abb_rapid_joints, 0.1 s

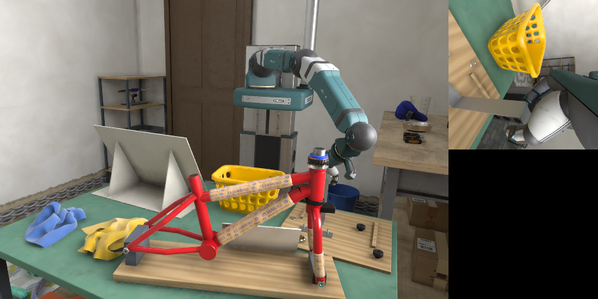R joints -41 84 43 102 130, 418 338 878, -57 11 -81, -19 -98 0, 21, tips 15 22 124, 16 71 125, 6 44 75. Torso joints 757. Base. Camera 1446 431 1234, -89 -39 -26, -40 91 2
MoveAbsJ [-41.4,83.6,43.5,102.2,130.0], vmax, fine, tool0;
g_MoveTo 20.7;
Set_thumb [15.2,21.6,124.3];
Set_index [15.5,70.7,125.3];
Set_middle [6.4,43.9,74.6];
Set_torso [757.1];
Set_base [0.0,0.0,0.0];

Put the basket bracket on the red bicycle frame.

g_MoveTo 15.5;
Set_thumb [15.2,25.6,124.3];
Set_index [15.5,66.2,125.3];
Set_middle [6.4,43.9,74.8];
